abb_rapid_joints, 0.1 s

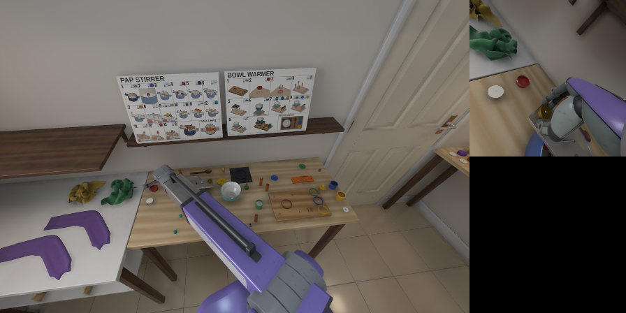R joints -19 81 131 -15 -46 24, 731 209 107, -1 0 -100, 100 2 -1, 30, tips 15 25 122, 24 70 123, 6 69 123, -8 31 78, -18 32 70. Torso joints 708. Base. Camera 31 136 892, 66 -31 -69, -43 -90 0
MoveAbsJ [-18.6,80.7,130.7,-14.6,-46.5,24.4], vmax, fine, tool0;
g_MoveTo 29.8;
Set_thumb [15.1,25.0,121.8];
Set_index [24.1,70.3,123.2];
Set_middle [6.4,69.4,122.9];
Set_ring [-8.3,30.7,77.8];
Set_little [-18.3,31.9,70.2];
Set_torso [707.6];
Set_base [0.0,0.0,0.0];

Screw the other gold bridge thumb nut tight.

MoveAbsJ [-18.1,80.6,129.5,-12.3,-45.1,20.5], vmax, fine, tool0;
Set_thumb [14.8,24.8,121.9];
Set_index [24.1,70.5,123.1];
Set_middle [6.6,69.6,123.1];
Set_ring [-8.7,31.0,76.8];
Set_little [-17.7,31.9,69.8];
